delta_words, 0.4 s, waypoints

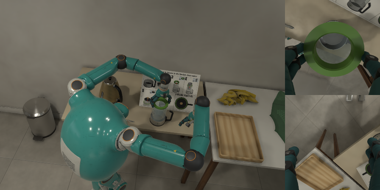R 359 1133 824, 0 100 0, -71 0 71, 126, tips 0 -75 146, 12 74 147, -12 74 147. L 217 1277 1148, 0 100 3, 97 0 26, 101, tips 0 62 146, 12 -57 146, -12 -55 147. Base. Camera 1469, 5 72 69, 100 -7 0

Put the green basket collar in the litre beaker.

R right 0 L right 1 up 1 away 1 tipaway 0 open 4t500503500i500498500m500498500 B500500500
